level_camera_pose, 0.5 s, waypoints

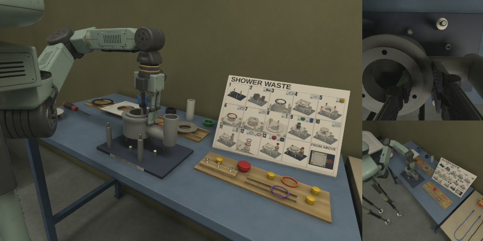R -93 263 673, -1 100 1, 86 1 -51, 26. Base. Camera 1252, 3 37 93, 100 -7 0
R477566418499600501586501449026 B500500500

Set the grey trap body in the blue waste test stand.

R477569418500600500586500449001 B501501500
